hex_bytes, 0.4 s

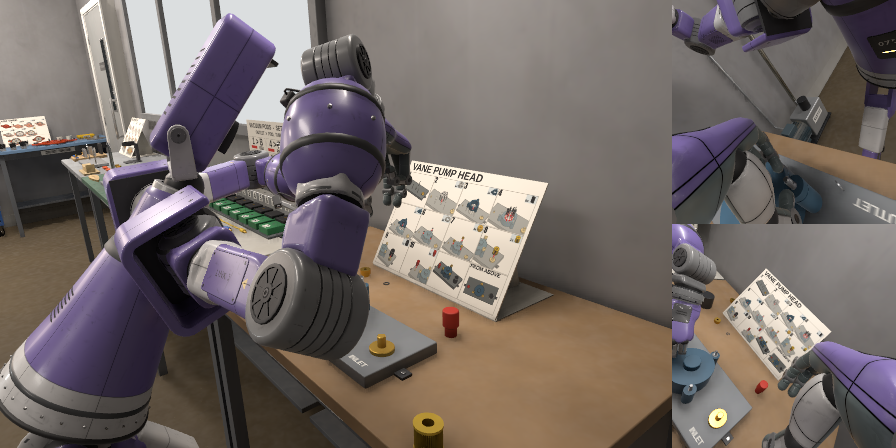R 52 195 720, 0 100 0, 60 0 80, 52, tips 15 13 124, 23 80 125, 6 81 125, -10 40 66. L -87 424 951, -1 100 -4, 3 4 100, 13, tips 18 -27 106, 17 -66 107, 7 -44 71, -10 -41 62. Base. Camera 517, -2 30 95, 100 7 0

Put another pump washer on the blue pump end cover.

8008008008008008007378008008008008008008008008008008008007828967468028007C8DC38008008008008008008037FE81380180C822800800800
